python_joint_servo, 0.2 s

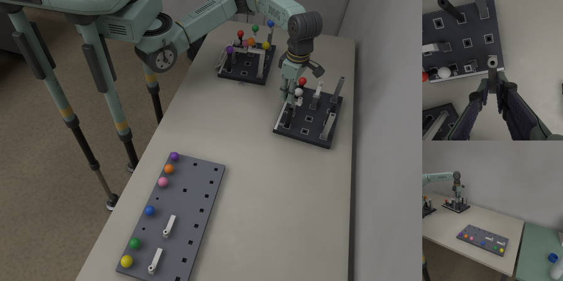R joints -54 104 74 106 72 101 -38, 681 -13 159, 0 0 -100, -31 -95 0, 13. Torso joints 612. Base. Camera 667 -814 876, -19 60 -78, 96 28 -1
arm.servo_j([-0.943, 1.818, 1.295, 1.856, 1.248, 1.756, -0.665])
arm.gripper.move(0.013)
torso.move(0.612)
base.move(0.000, 0.000, 0.000)

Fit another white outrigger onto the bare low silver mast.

arm.servo_j([-0.974, 1.800, 1.323, 1.778, 1.293, 1.760, -0.677])
arm.gripper.move(0.000)
torso.move(0.613)
